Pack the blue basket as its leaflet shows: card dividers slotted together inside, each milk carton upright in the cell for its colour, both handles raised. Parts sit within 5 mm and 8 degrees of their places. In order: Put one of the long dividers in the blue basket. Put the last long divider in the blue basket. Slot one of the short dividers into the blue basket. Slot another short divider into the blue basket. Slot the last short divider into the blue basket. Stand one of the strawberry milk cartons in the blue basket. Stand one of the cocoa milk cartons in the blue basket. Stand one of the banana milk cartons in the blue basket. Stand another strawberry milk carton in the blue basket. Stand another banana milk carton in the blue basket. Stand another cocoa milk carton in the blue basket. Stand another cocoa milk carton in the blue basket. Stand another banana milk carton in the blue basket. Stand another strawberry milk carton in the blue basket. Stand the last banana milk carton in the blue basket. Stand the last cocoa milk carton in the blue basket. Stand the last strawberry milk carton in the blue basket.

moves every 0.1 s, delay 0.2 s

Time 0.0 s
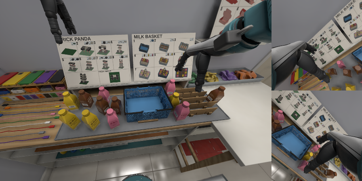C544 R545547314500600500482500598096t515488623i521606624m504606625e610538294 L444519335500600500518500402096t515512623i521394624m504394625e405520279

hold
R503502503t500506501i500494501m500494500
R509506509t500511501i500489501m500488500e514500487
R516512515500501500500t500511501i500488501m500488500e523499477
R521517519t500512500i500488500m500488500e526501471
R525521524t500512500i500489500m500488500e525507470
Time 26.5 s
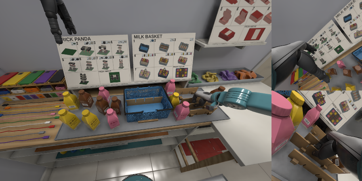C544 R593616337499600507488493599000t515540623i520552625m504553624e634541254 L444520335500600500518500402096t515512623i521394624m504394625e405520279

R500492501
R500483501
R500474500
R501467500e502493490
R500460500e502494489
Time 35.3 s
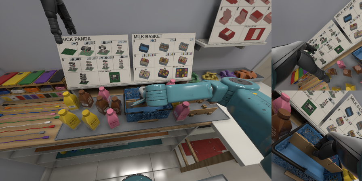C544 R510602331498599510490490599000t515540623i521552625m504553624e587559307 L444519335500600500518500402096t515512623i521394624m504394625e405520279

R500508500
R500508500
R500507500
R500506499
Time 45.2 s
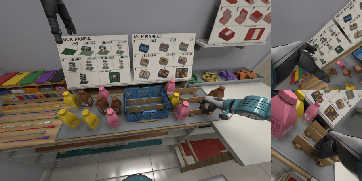C544 R600616327499600508488492599000t515538625i521552626m504553625e636538241 L444520335500600500518500402096t515512623i521394624m504394625e405520279

R500496500i498479490m501491495
R501489501
R501478500e500498490
R500468499
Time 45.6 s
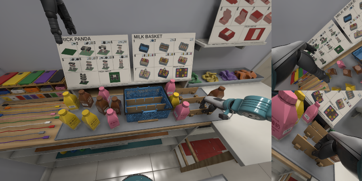C544 R600615327499600508488492599000t515540624i521551626m505552625e636538241 L444520335500600500518500402096t515512623i521394624m504394625e405520279

R500459499
R500455500
R500453501
R499452502
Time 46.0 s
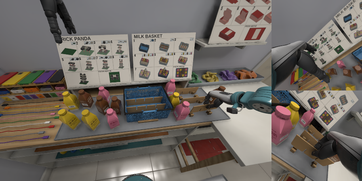C544 R601602327499600508488492599000t515539624i522551626m505552625e636536236 L444519334500600500518500402096t515512623i521394624m504394625e405520279

R497454502500499500500e500502499
R494458501500498500500e501504503
R486469501500494500500
R475483502500488500500
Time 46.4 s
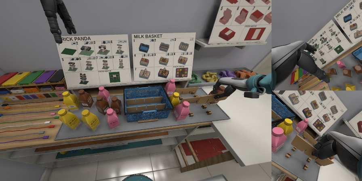C544 R600582327499600508488492599000t515540624i522551626m505552625e635534234 L444519334500600500518500402096t515512623i521394624m504394625e405520279

R466495502500484500500
R463498502500483500500
R463499502500482500500
R462500503500482501500
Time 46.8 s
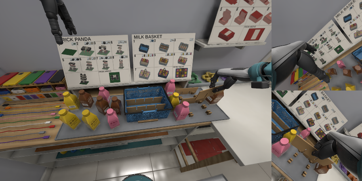C544 R590574328498600508473492596000t515540624i522551626m505552625e636536239 L444520335500600500518500402096t515512623i521394624m504394625e405520279

R462501505500482501500
R461501505500482500500
R461500505500482500500
R462500505500483500500
